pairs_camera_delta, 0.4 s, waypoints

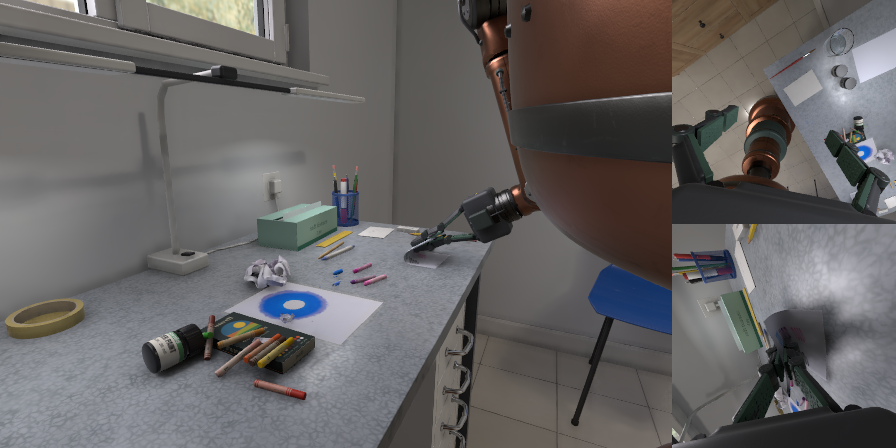R 187 43 858, -76 40 52, 45 89 -3, 1. L -145 -94 22, 1 97 23, -28 -22 93, 138. Camera 278, -1 -97 -23

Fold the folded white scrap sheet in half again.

R: position x=+3 y=+2 z=-1 rotation rx=+0.6 ry=-0.4 rz=+1.3 grip=-1 | L: position x=+0 y=+0 z=+0 rotation rx=+0.0 ry=+0.0 rz=+0.0
